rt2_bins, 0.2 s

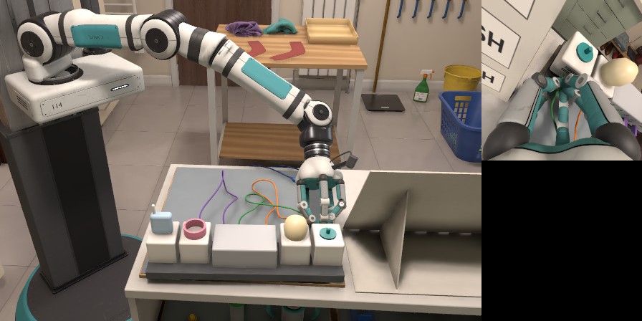R 839 231 915, 58 -51 -63, -77 -60 -23, 5, tips 0 -9 144, 8 -3 144, 4 7 143, -5 13 145, -11 -7 145. Base. Camera 1299 -415 1560, -63 56 -53, 67 75 0

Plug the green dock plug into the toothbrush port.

0 129 127 128 128 128 128 238 128 131 126 124 129 124 126 124 124 130 124 124 132 129 124 128 128 128
